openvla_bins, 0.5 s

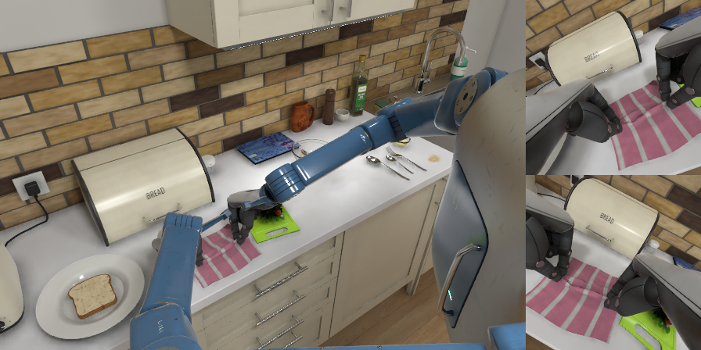R -74 185 1168, -16 88 45, -61 -44 65, 0, tips 22 53 178, 24 73 178, 9 64 89, -14 60 80, -31 60 72. L -192 238 1097, 19 73 66, 62 43 -66, 0, tips 22 -54 177, 24 -72 178, 9 -64 89, -15 -61 79, -31 -60 72. Camera 1765, -2 -82 -58

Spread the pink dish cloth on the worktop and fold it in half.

129 100 104 124 130 126 0 127 119 133 126 137 132 128 128 127 127 129 128 128 128 128 129 100 104 124 130 126 0 127 135 132 127 120 132 128 128 128 128 128 128 128 128 128
